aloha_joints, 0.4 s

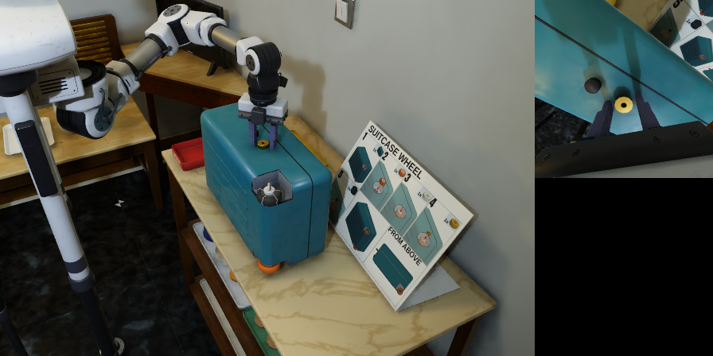R joints -35 105 79 116 71 93 -128, 619 -182 293, 0 0 -100, 71 -71 0, 39. Torso joints 662. Base. Camera 153 -1120 1006, 36 70 -62, 89 -45 0
[-0.612, 1.840, 1.371, 2.022, 1.237, 1.628, -2.234, 0.36, 0.662, 0.000, 0.000, 0.000]

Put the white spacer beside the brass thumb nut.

[-0.613, 1.855, 1.350, 2.009, 1.215, 1.644, -2.229, 0.36, 0.662, 0.000, 0.000, 0.000]
